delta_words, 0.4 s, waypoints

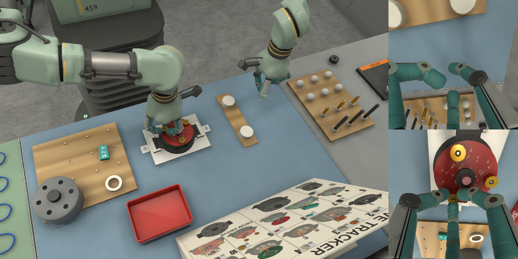R -27 660 393, -1 100 0, -3 0 -100, 13, tips 0 -15 145, 12 8 145, -12 7 146. L 258 641 534, 1 100 0, -69 1 72, 9, tips 0 0 147, 16 -10 108, -16 -10 109. Base. Camera 721, 7 86 51, 100 -8 0

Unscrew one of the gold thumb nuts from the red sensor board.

R right 1 ccw 49 close 13t500506497i493493495m509498496 L right 0 ccw 1 tipleft 1 open 1t500500500i500500500m500500501 B500500500
